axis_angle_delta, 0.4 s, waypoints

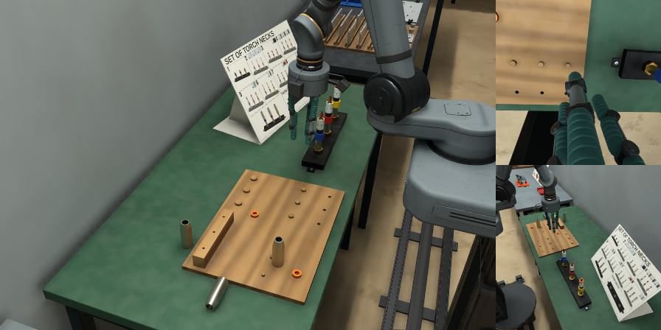R 436 -98 189, 1 -1 -100, 73 -68 1, 35. Base. Camera 167 1010 892, 29 -76 -58, -93 -36 0

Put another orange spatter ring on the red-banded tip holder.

position: -1.7 15.7 -1.6; rotation: 0.17 0.16 0.97 2.0
base: 0.0 0.0 0.0
